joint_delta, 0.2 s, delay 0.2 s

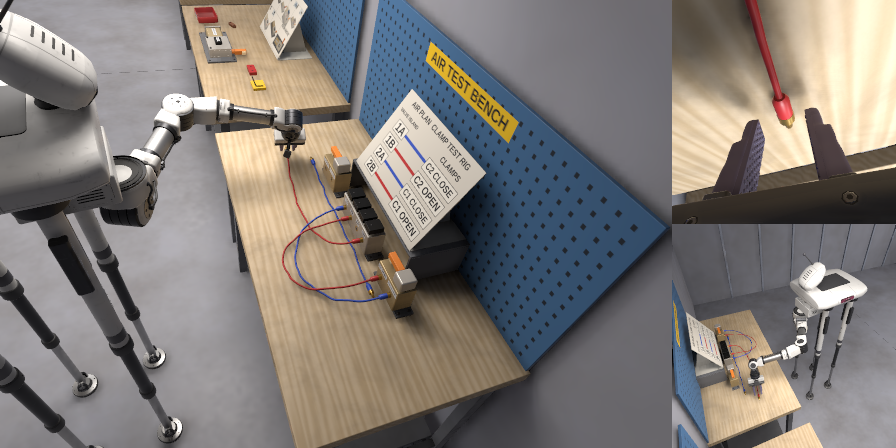R joints -62 100 102 80 -71 -82 -96, 818 342 897, 13 49 -86, -97 26 0, 36. Torso joints 610. Base. Camera 298 -894 1880, 38 59 -72, 89 -44 11

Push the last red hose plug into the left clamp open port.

R501478515491522520493500 B500500500
